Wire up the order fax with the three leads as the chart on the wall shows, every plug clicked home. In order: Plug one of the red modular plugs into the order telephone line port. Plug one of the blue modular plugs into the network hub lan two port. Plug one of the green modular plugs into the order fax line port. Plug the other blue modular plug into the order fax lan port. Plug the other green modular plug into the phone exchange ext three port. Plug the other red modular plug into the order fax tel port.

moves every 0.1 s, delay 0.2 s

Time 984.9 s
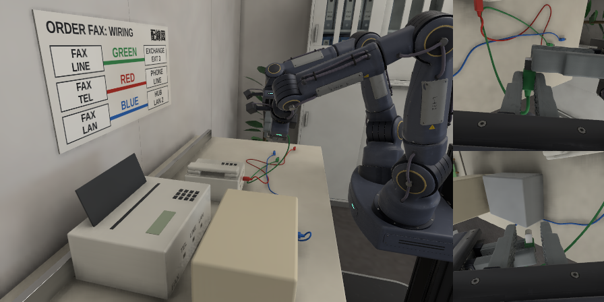C520 R531568474484571431517571569028e615501516 L539570472503570571516429569013e606496413

R499492508 L491502483493500502500
R499494507 L486504476490500503500
R499496504 L484506471488500503500
R500497502 L482508468487500503500
L482508467487500503500
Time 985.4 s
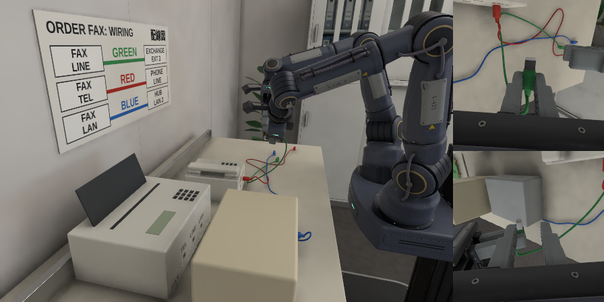C520 R530565478484571431517571569028e615501517 L534572464501578563519438576013e604496414

L481507468487500503500
L482506468487500503500
L481506469487500504500
L482506468487500504500e490503512
L482508469488500503500
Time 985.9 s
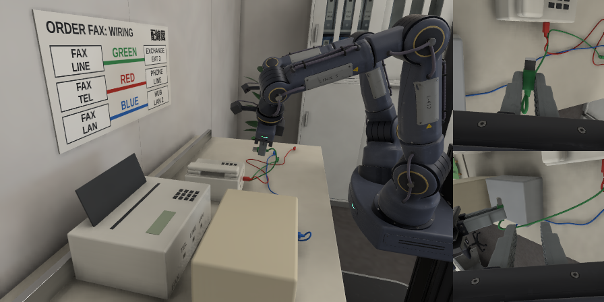C520 R530564478484571431517571569028e615501517 L524576447497590544522458588013e600497418

L483510474490500503500
L482513477492499502500
L483514478493500502500
L483515477493500502500
L483514478493500502500
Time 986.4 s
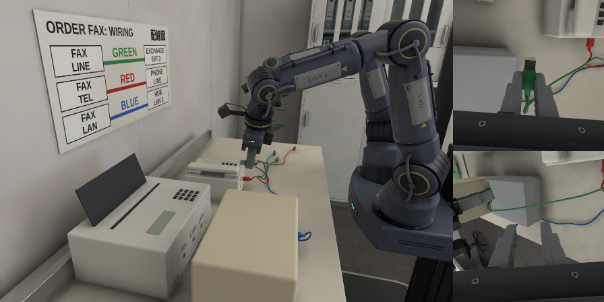C520 R530564478484571431517571569028e615501517 L514581433493596527523475594013e592500423

L483513478493500502500
L483513477492500502500
L483513477492500503500
L482513477493500502500
L482513477493500502500
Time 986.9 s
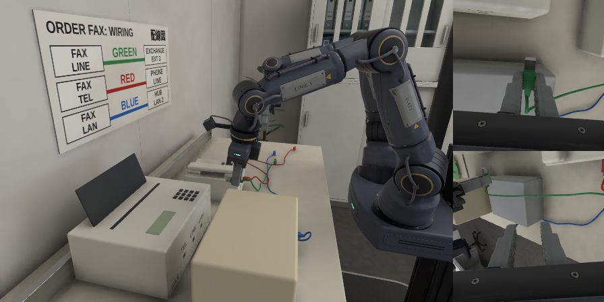C520 R530564478484571431517571569028e615501517 L505589421490598515524488596013e583505425

L483513478493500502500
L487513482494500502500
L492512487
L496513491
L497513492500499501500
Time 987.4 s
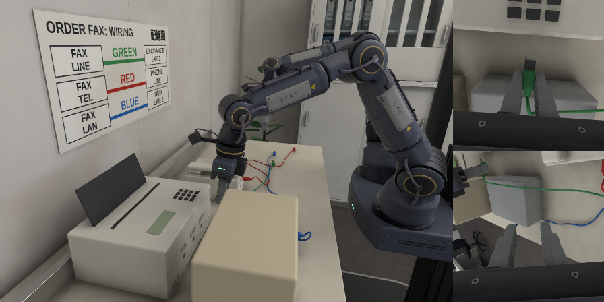C520 R530564478484571431517571569028e615501517 L496596410487599504524499597013e575511426

L497513493
L497513493
L496513493e489509501
L496513493
L496513493
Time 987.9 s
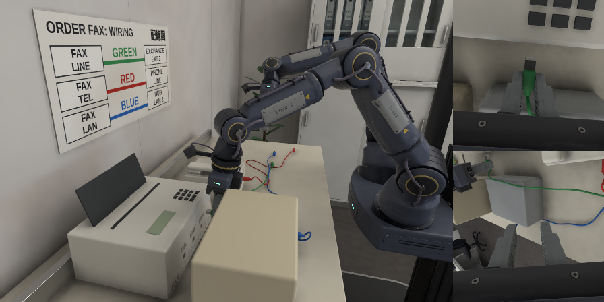C520 R530564478484571431517571569028e615501517 L494603406486599503523500597013e571514425

R502500501 L497512492
L497512493
L498511493
L499508495
L499505497
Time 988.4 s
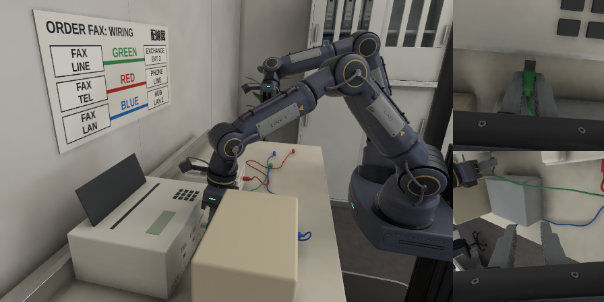C520 R530564478484571431517571569028e615501517 L492610402486599504523500597013e566518424

L499502499
hold
hold
hold
hold
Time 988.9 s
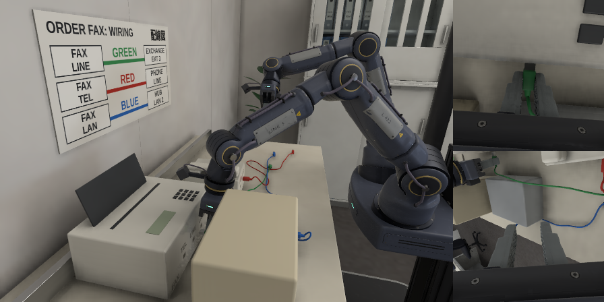C520 R530564478484571431517571569028e615501517 L491613401486599503523500597013e565520423

hold
L501499499
L500499498
L499500497
L499501496
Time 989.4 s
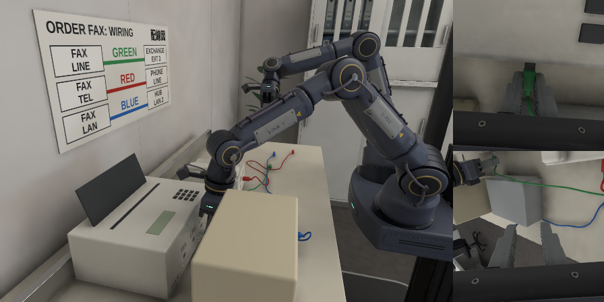C520 R530564478484571431517571569028e615501517 L491613400486599503523500597013e565520423

L498502496
L498501496
L498501496
L499502495
L499502495
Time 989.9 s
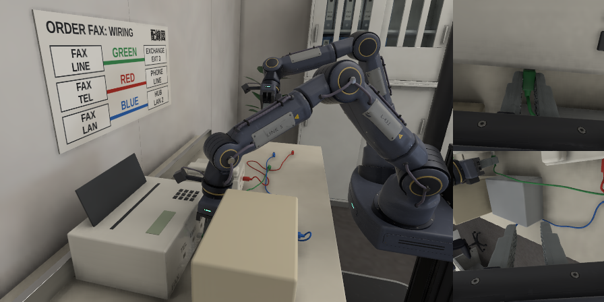C520 R530564478484571431517571569028e615501517 L490614398486599503523500597013e564521421

L499501496
L499500497
L500500498
L500499499
hold
